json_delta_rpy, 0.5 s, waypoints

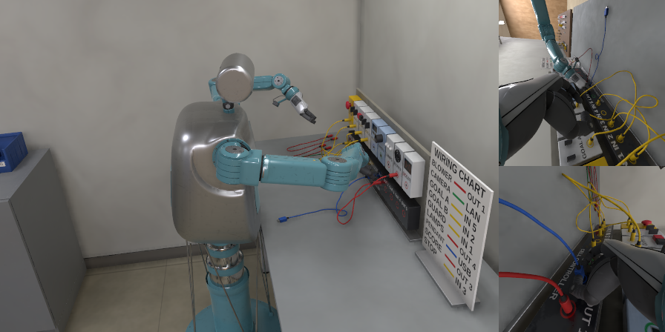R 609 96 72, 65 2 -76, -5 100 -1, 5, tips 20 32 106, 21 59 108, 6 45 62. L 436 348 230, 67 0 -74, -1 100 -1, 11, tips 18 -28 106, 18 -66 107, 6 -43 74. Base. Camera 76 -1429 921, 3 90 -44, 99 -8 -9

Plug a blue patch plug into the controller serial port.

{"right": {"position": {"x": 10.3, "y": -1.0, "z": -0.1}, "rotation": {"roll": -0.3, "pitch": -0.3, "yaw": -0.2}, "grip": 0.00, "thumb": {"thumb_x": -0.8, "thumb_y": 17.0, "thumb_z": -8.9}, "index": {"index_x": -0.2, "index_y": -15.9, "index_z": -9.9}, "middle": {"middle_x": 0.0, "middle_y": -0.8, "middle_z": 0.5}}, "left": {"position": {"x": 1.4, "y": -0.1, "z": -0.6}, "rotation": {"roll": 0.0, "pitch": 0.0, "yaw": -0.9}, "thumb": {"thumb_x": 0.1, "thumb_y": 0.5, "thumb_z": -0.2}, "index": {"index_x": -0.3, "index_y": 0.6, "index_z": -0.1}, "middle": {"middle_x": 0.0, "middle_y": -0.1, "middle_z": -0.7}}, "base": {"forward": 0.1, "left": 0.0, "turn_left": 0.0}}
